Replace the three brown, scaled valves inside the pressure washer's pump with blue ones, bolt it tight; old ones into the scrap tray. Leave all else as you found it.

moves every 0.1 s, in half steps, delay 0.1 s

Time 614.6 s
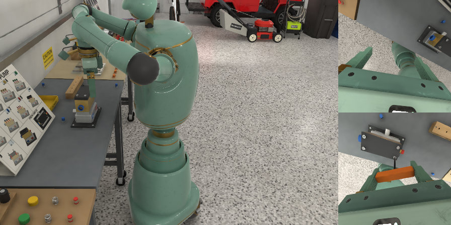C530 R413627562498600502446498584079e395574631 L434617489500600501470499595110e486576440

R502502498496506499500
R500504498496500501500
R498504498498494498500
R498502498498494498500
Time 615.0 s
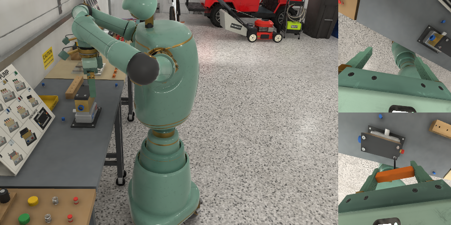C530 R413627562499600501448499586079e395575631 L434617489500600501470499595110e486576440

R498502498498498500500
R500504500498504502500
R498504500498508502500
R498504502498504500500
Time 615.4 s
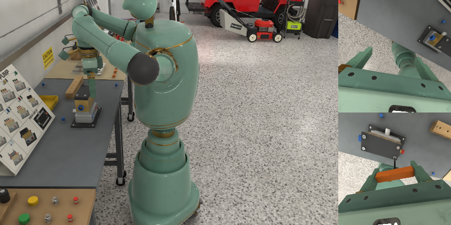C530 R413627562500600501447499585079e395575631 L435617489500600501470499595110e486576440

R500502500500496500500
R500504500500492502500
hold
R500502502500504500500
